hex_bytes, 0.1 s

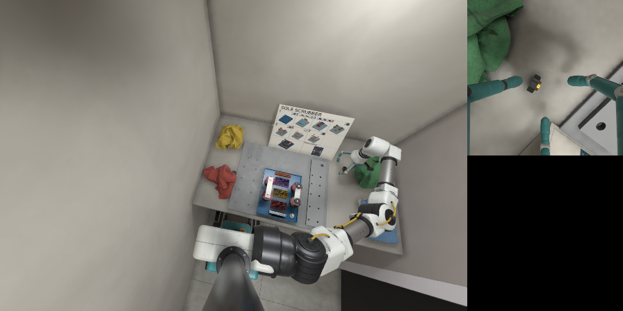R 675 1092 399, 0 100 0, -100 0 9, 79, tips 0 -46 199, 40 23 199, -39 23 199. Base. Camera 1913, -1 92 40, 100 1 0

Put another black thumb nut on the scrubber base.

7FA80882D8008008008C8800800800800800800800800800800800800
